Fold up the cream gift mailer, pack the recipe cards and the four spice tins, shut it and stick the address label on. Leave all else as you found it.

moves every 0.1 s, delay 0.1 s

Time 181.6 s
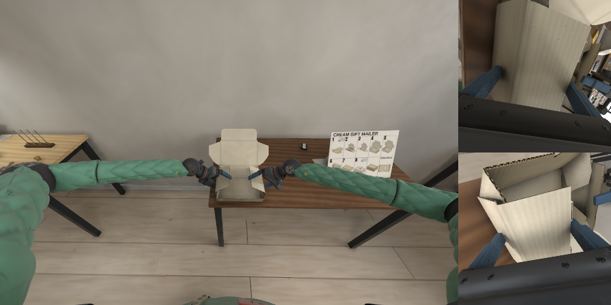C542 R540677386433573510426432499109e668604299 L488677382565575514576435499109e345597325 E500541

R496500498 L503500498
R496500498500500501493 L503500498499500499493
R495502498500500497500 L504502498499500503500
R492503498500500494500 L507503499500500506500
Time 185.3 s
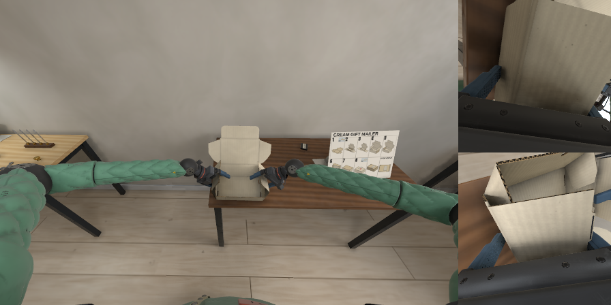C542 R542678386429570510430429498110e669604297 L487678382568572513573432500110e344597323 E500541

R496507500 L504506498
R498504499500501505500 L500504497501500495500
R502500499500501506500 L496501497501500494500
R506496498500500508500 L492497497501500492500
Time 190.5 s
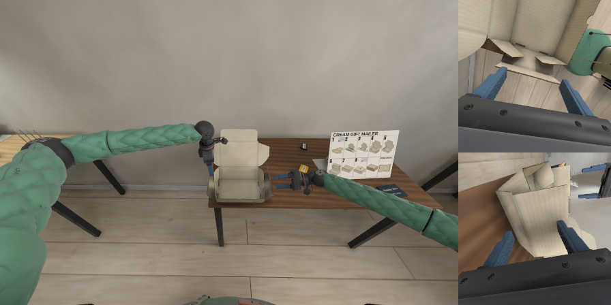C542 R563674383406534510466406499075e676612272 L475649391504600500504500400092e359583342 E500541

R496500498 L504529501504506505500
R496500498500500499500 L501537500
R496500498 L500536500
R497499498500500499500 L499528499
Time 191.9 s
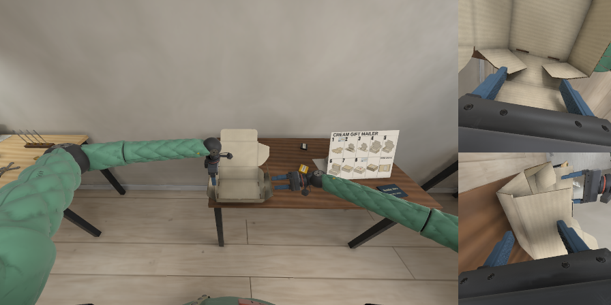C542 R561675383407535510464407499075e676612273 L477668391500600504499504400092e363592343 E500541

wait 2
R498498499 L497502500500498500509
R496498499 L495505500500496500500
L495506500500496500500
L496505501500496500500
R497498499 L497505500
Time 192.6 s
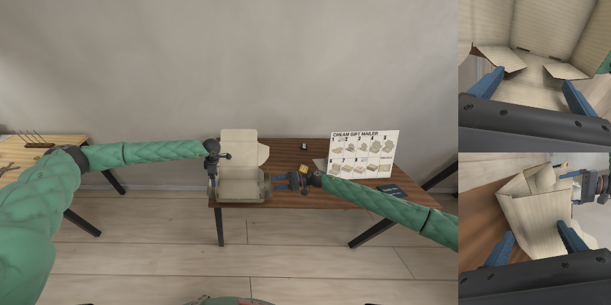C542 R561675383407535510464407499075e676612273 L475671392499600504504504400101e363593342 E500541

R495497500 L498505500
R494497500 L499504499
R494497499 L500504498500500499493
R492497499 L500504497
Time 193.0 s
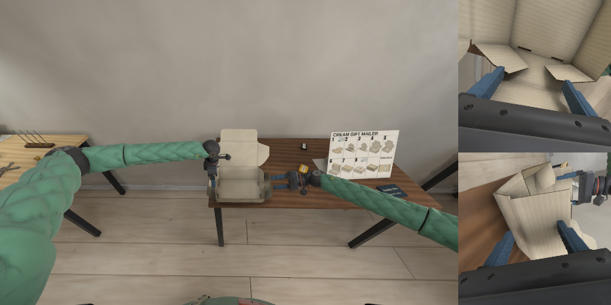C542 R559675383407535510464407499075e675612274 L475673392499600504505504400100e363594341 E500541

R491497499 L499504496499501500485
R489497499500500499500 L500504495499502500500
R487496498500500498504 L501503494499503500492
R486497499500500497500 L501504493499503500500
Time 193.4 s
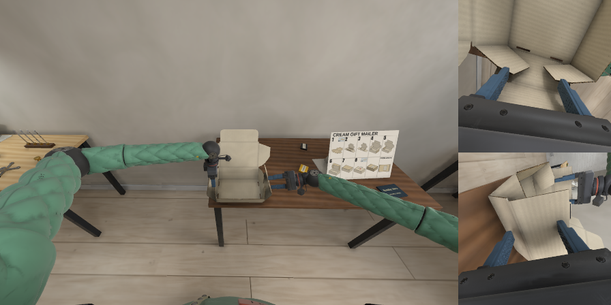C542 R555674383407536510464407499075e675613276 L475673391500600505504505400077e363595341 E500541

R485499499500500495500 L502504494499503500485
R484499499500500494500 L503505495499503500500
R484499500500500493504 L503504497500502500486
R487500499500500494500 L503506497
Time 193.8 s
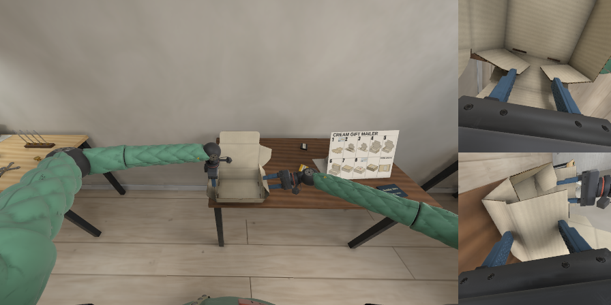C542 R549674383410543510457410499083e674610282 L476675390499600504500504400051e364595342 E500541

R489500499500500496500 L503506498500501499489
R490501499500500496500 L504508497
R491500499500500496500 L504507497500501500491
R492500500500500496500 L503509498
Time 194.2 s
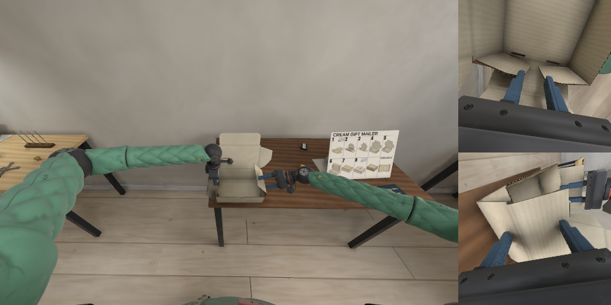C542 R545674383413549510451413499084e673609286 L478676390500600505499505400026e365597342 E500541

R494500500500500496500 L502508499499500500495
R495499499500500497500 L501510499
R496499499500500497500 L501509499
L501509499
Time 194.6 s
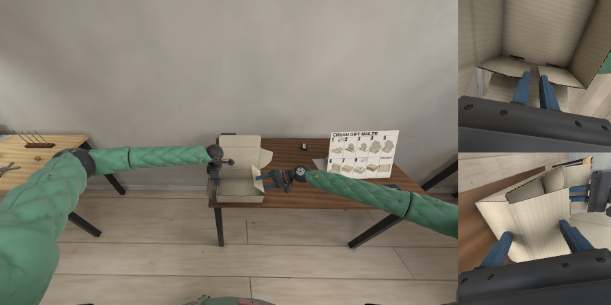C541 R543675384416553510446416499084e672607289 L479677390500600504499504400017e366597343 E500541

hold
hold
hold
R496499499500500497500 L499508499500500500496
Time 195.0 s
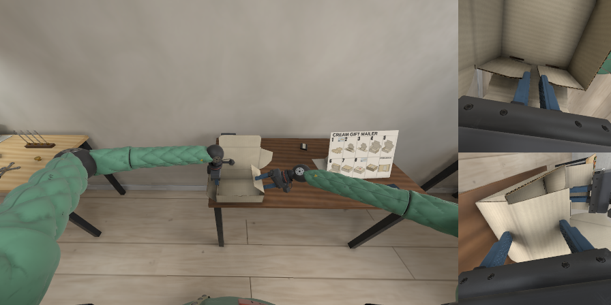C541 R543675384417554510445416499084e672607290 L479678390500600504499504400017e366597343 E500541

R494499498500500494500 L499508499500500500491
R494498499500500494500
R496498499 L500504499
R497499499501500498500
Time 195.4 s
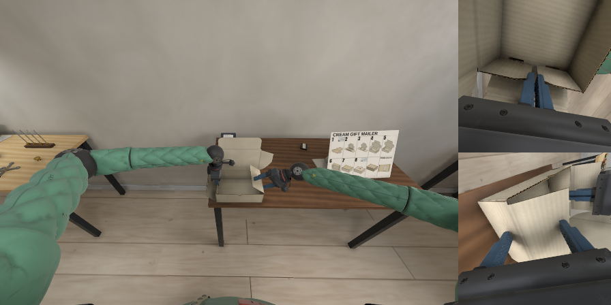C542 R542675383421561510439421499084e672604292 L479679390499600504499504400004e366598343 E500541

R497500498501500497500
R496500499500500496500 L499504498
R496502499500500494500
R495504499500500492500e494496515
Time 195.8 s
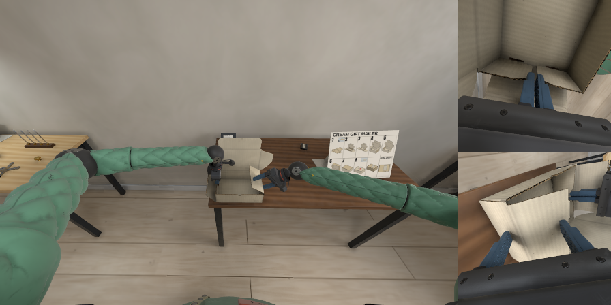C542 R541675383425566510434425499084e671602295 L479679390499600504499504400004e366598343 E500541

R495505499500500492500e493496516 Le504501502
R496507499500500493500
R496508499500500493493
R497506499500500489500
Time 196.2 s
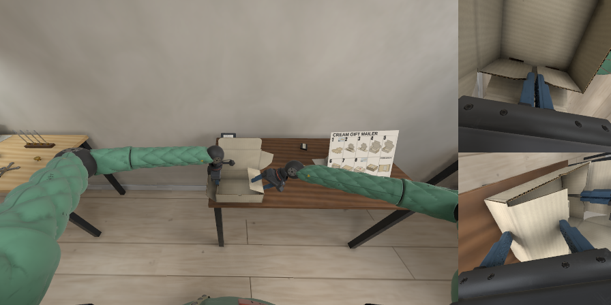C542 R541678383434574510425434499083e669600299 L479679390499600504499504400004e367597343 E500541

R497503499500500486500
R497504499500500489500
R497506499500500494494
R498506499500500491500
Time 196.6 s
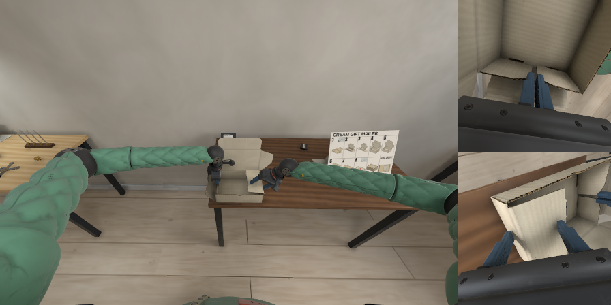C542 R541679383446584510416446499071e667599304 L480679390499600504499504400004e367597343 E500541

R498505499500500487500
R499505500
R499507500500500500500
R501506499500500503500
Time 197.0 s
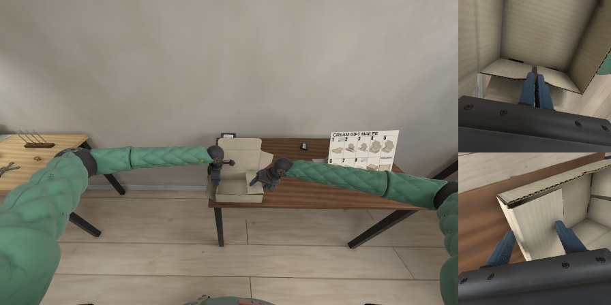C542 R540682383455589510411455499071e664600308 L480679390500600504499504400004e367597343 E500541

hold
hold
hold
R498500499500500495492e493499511
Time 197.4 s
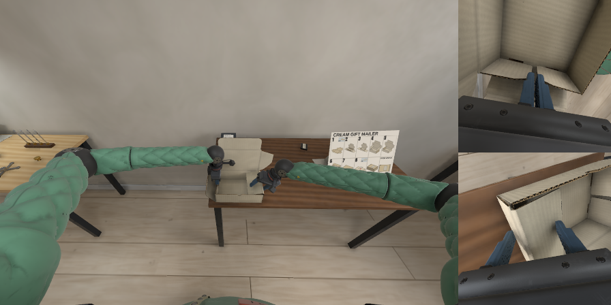C542 R541682383453588510412453499071e664600307 L480679390499600504499504400004e367597343 E500541

R497502499500500491487e488499517
R498503499500500489500e486501519
R499504499500500488486e486502518
R500503500501500488500e485501518
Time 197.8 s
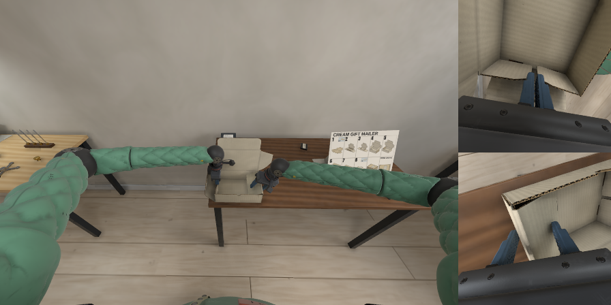C542 R541683383467594510406467499052e661599313 L480678390499600504499504400004e367597343 E500541

R500504499500500488493
R501505499500500489494
R501504499500500490494
R502505498500500490495
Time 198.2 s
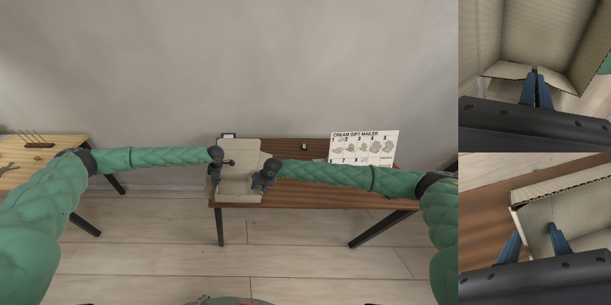C542 R541685383482598510402482499046e656599318 L480679390500600504499504400004e367597343 E500541

R502505498500500490488
R503504499500500491500
R503503500500500493490
R503504500500500494493
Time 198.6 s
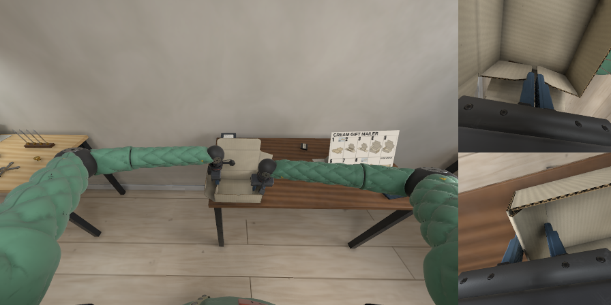C542 R543687383495599510400495499031e653600322 L480679389500600504499504400004e367597343 E500541

R503505499500500494490
R503505499
R502505499500500497494
R504504499
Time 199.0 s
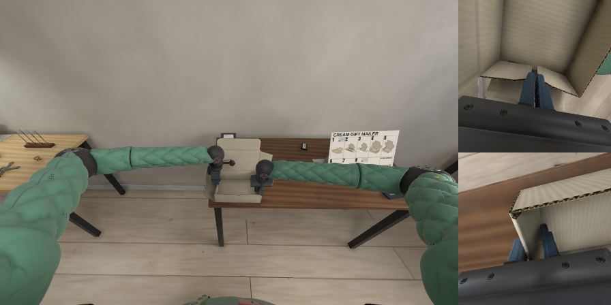C542 R544688383501600510400501500017e651600324 L480679389500600504499504400005e367597343 E500541

R503504499500500498493
R504505499500500498495
R503505499500500499494
R503504499
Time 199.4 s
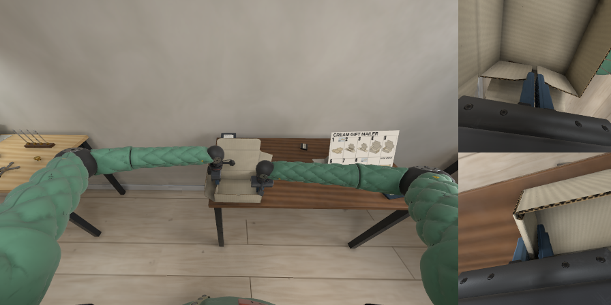C542 R545690383501600510400501500012e651601323 L480679390500600504499504400005e367597343 E500541

R503501499500500499495
hold
hold
R502500499500499498497
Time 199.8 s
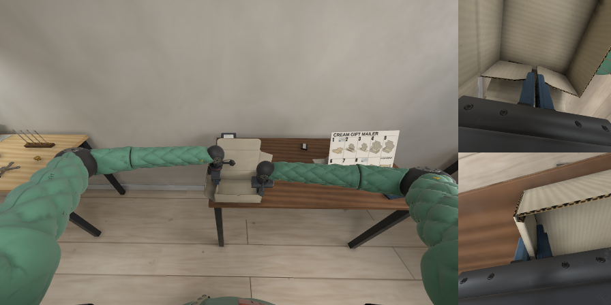C542 R545690383501600510400501500009e652601323 L480679389500600504499504400005e367597343 E500541

R502500499500499498504
hold
R502501500
hold
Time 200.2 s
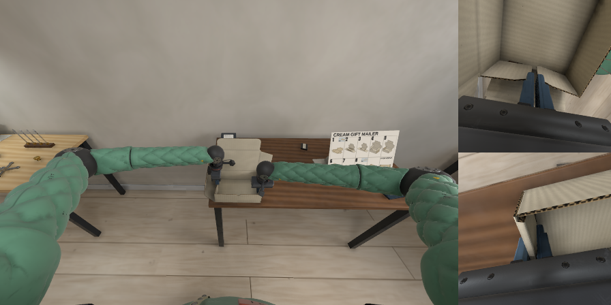C542 R545690383501600510400501499009e652601323 L480679390500600504499504400005e367597343 E500541

R502502499
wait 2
R501502499500500499514
R499501499500500500515
R498500499
R498499500500500501500
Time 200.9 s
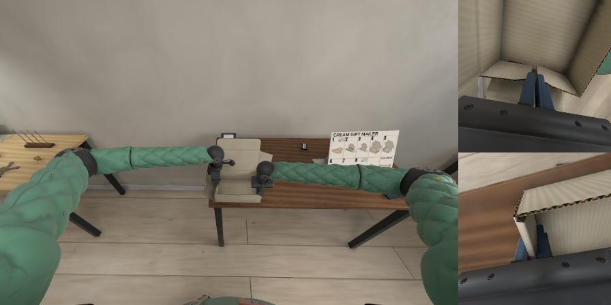C542 R545691383500600510400500500024e651601323 L480679390500600504499504400005e367597343 E500541

R498497500
hold
R499498499
hold
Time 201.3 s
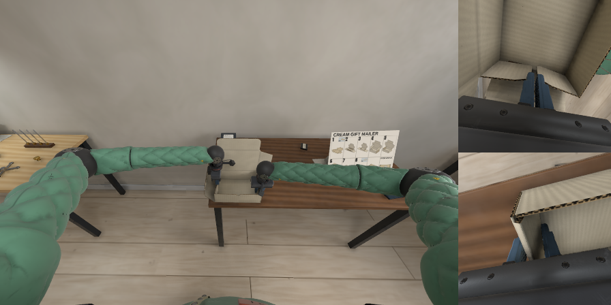C542 R544690383499600510400499500024e651601323 L480679389500600504499504400004e367597343 E500541

hold
R500499499500500500483 L499499498
L499495498500500500505
R500499499 L499488497
L499480497500500500512
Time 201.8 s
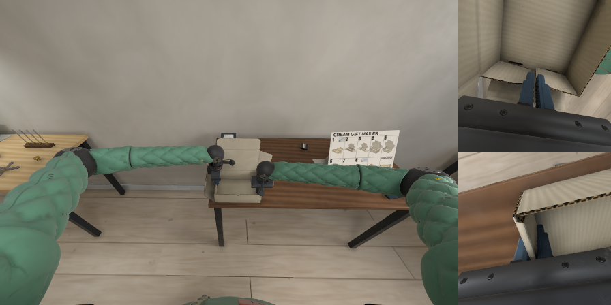C542 R545690383499600509400499500009e652601322 L480677389499600504499504400009e367596342 E500541

L499468496
R499499498500499500497 L499459495500500499507
L499454495
L499456496500500500509
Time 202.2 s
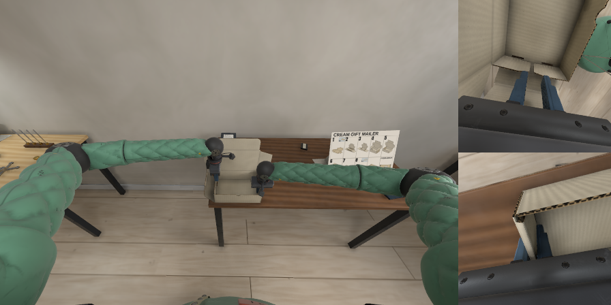C542 R545690382500600509400500499009e652601322 L480661387500600504499504400025e364589343 E500541

L495463495497496497500
L491471493494491494505e485492492
L487482493493488492500
L486492493492487491505
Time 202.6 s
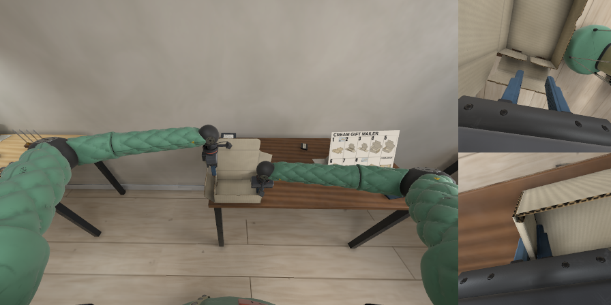C542 R545690383500600509400500499009e651601322 L476649385507600498510497401039e357585339 E500541

L486498493492487490500
L486500493492487490504
L486500493492487490500
L486500493492486490505
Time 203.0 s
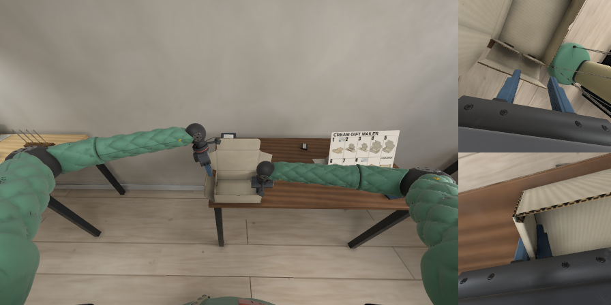C542 R545690383500600509400500499009e652601322 L470649382523597489528482406048e347588330 E500541

L487499493492487490500
L487499494492487490504
L487500495492486490500
L488502495492487490504
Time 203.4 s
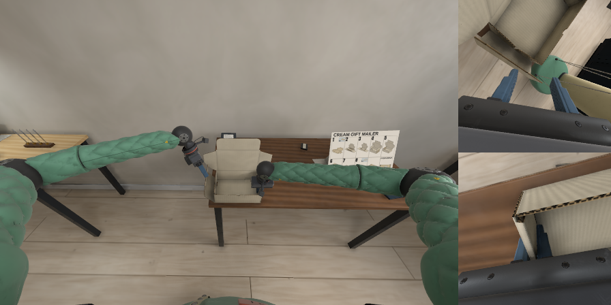C542 R545690383500600509400500499009e652601322 L464650379540590484543466416057e339592320 E500541

L489503496492487490500
L491503497492487490500
L492505498492487491500
L494506499492486490507
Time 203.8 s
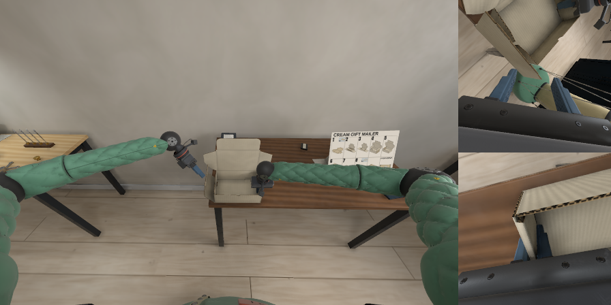C542 R545690383500600509400500499009e652601323 L460653377556581483552450431061e333595310 E500541

L494507500492486490500
L495508500493487490500
L495508501493487490500e495509487
Re497499504 L495509501492487491505
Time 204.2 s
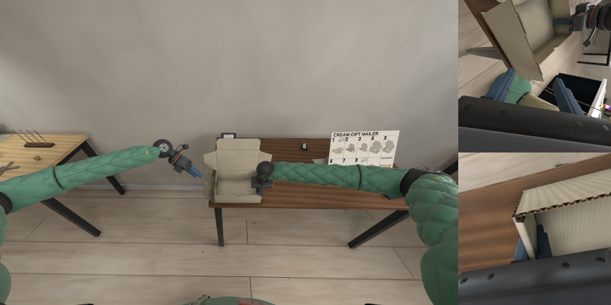C542 R545690383500600509400500499009e652601323 L458657377570570487556435449068e328598302 E500541

L496509501492487491500
L497511501492486490500
R501499499 L499512502492486490500
L500513502492487490500
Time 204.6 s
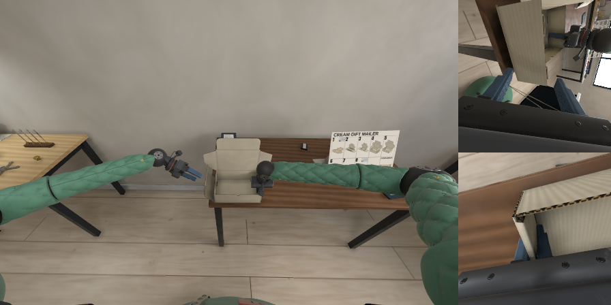C542 R545690383500600509400500499009e652600323 L456662378581558494554422469073e326603295 E500541

L503515503493487490500
L506516504493486491500
L509518503492486491500
L509517503493487490500
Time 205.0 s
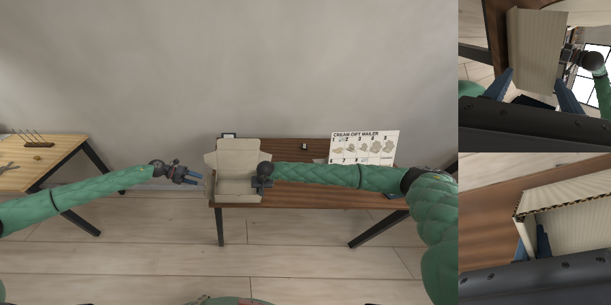C542 R545690383500600509400500499009e652600323 L459670379589546505546412489073e327610290 E500541

L507514503495490492500
L504510502496493495500
L502504501498496498500
hold
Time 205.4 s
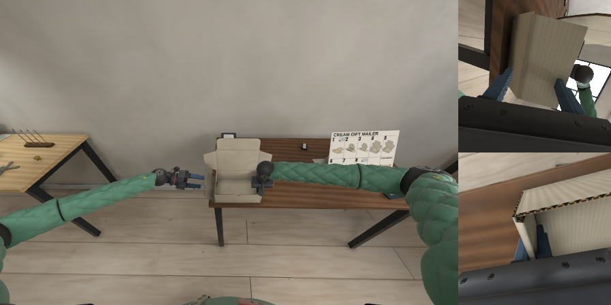C542 R545690383500600509400500499009e652600323 L461675380591539513539408500073e328616287 E500541

hold
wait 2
R501499499 L502498499
R502499499 L504498499
hold
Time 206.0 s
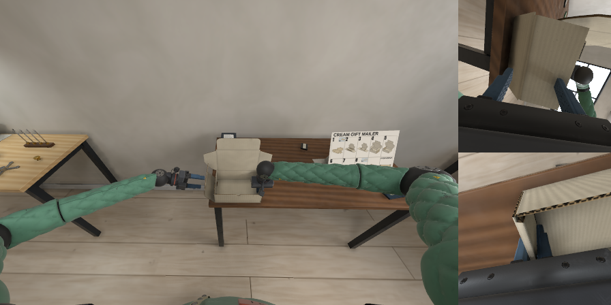C542 R545690383500600509400500499009e652600323 L462675380591539513539408499073e329616287 E500541

hold
L501498499
hold
L501498498500500500505
L503497496
L506496495
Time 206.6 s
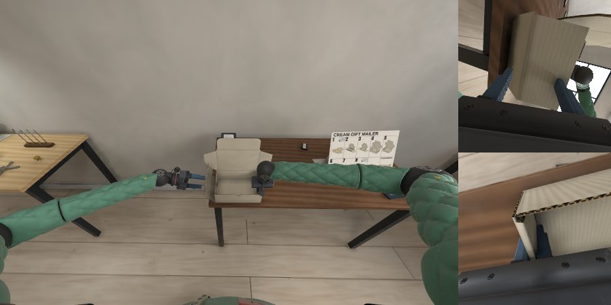C542 R545690383500600509400500499009e652600323 L462675379591539513539408500078e329616287 E500541

L511495496500500500497
L514494498
L516494499500500501500
L518495499500500503504
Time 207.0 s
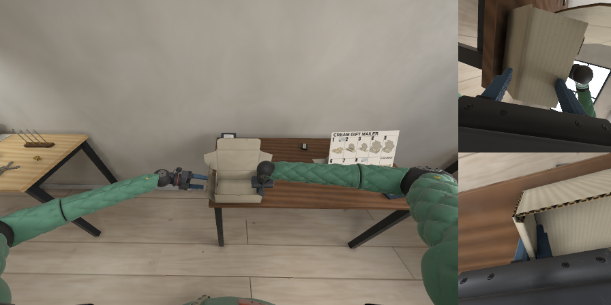C542 R546690383500600509400500499009e652600323 L467673378591539513539408500075e330616290 E500541

L519496499500500504500
L518498499500500505500
L516499498500500505500
L516499498501500505504
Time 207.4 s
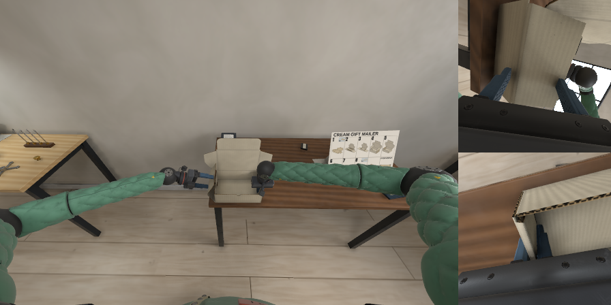C542 R545690383500600509400500499009e652600323 L474672378589544513545411500079e332612298 E500541

L514500498500501505500
L512500499500500505500
L511501500500500505500
L511500500500500504500
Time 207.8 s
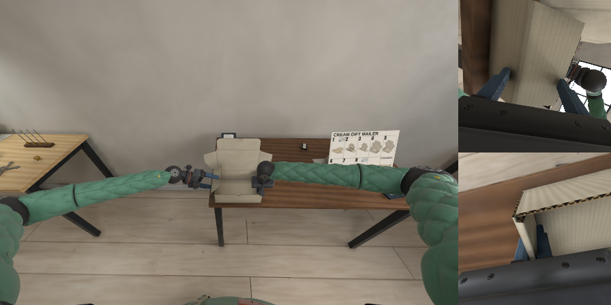C542 R545690383500600509400500499009e652600323 L479673378585551513551414499083e334608305 E500541

L510500500500500504500e509490519
L508500499500500506500e509486521
L507501499500500509500
L507503498501500512500
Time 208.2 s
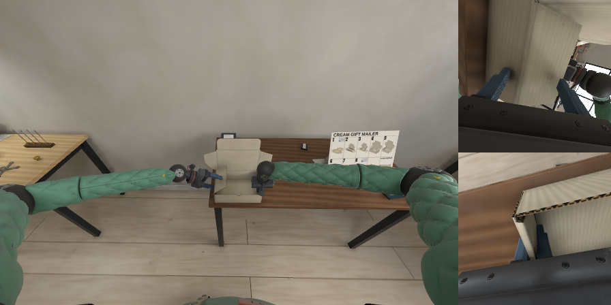C542 R546690383500600509400500499009e652600323 L482673378581557512558418500083e337601313 E500541

L507504498501500512500
L506504498500500511500
L505505498500500509500
L505506498500500509496
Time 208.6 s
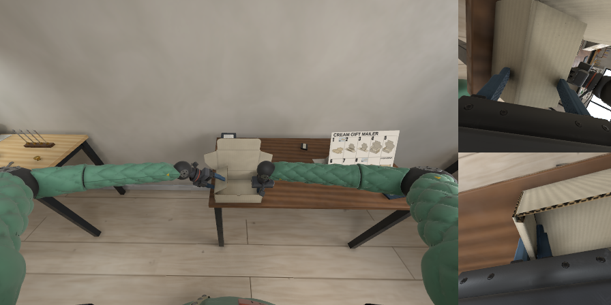C542 R546690383500600509400500499009e652600323 L483675378570570513571430499083e340594320 E500541

L505506498500500511500e515495519
L504505498500500511500
L504505499500500509500
L504506499500500507495
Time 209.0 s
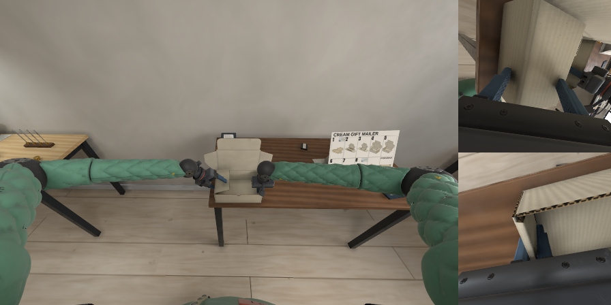C542 R546690383500600509400500499009e652600323 L484677378558581513581442499079e344591326 E500541

L503505499500500509500
L503505498500500510500
L503507498
L502509497500500502494
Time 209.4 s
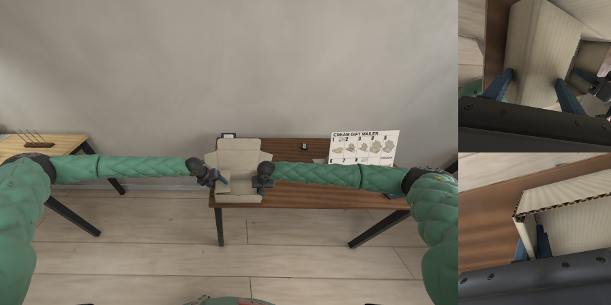C542 R546690383500600509400500499009e652600323 L484679378546588513589454499074e348591330 E500541

L501508497500500506500e512501511
L502505498500501509500e517497516
L503503499500501506500e513499512
hold
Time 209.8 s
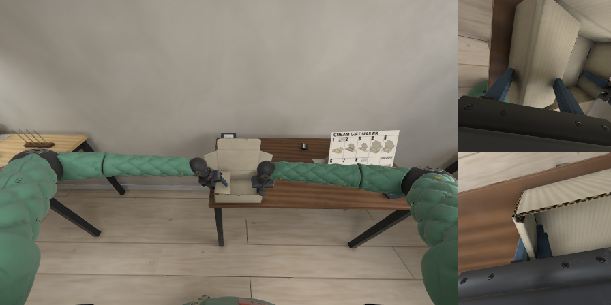C542 R546690383500600509400500499009e652600323 L484681378537592513593463498069e352590334 E500541

hold
hold
L501502498500500500493
L501504498500500502490
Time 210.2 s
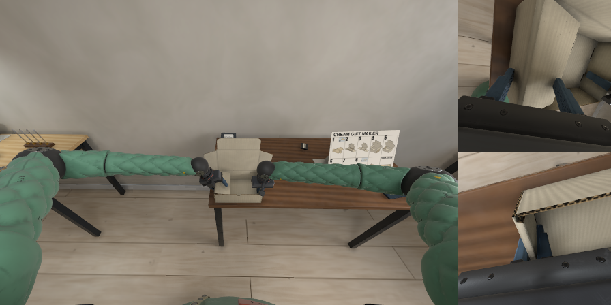C542 R546690383500600509400500499009e652600323 L484681378537592513593463498069e352589334 E500541

L501505499500500506500
L502505499500500509490
L501506499500500510490
L503506498500500510494
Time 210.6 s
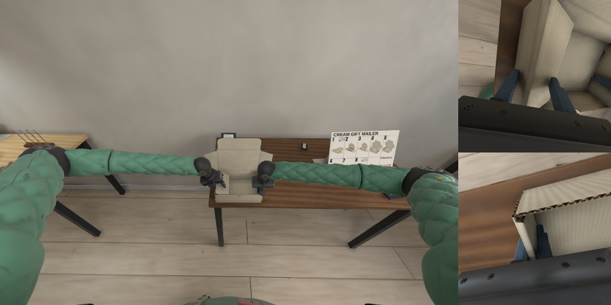C542 R546690383500600509400500499009e652600323 L483683378525596513597474499051e357588338 E500541

L501507499500500509500
L501507499500500508492e520499514
L500508499500500508500
L501508498500500508492
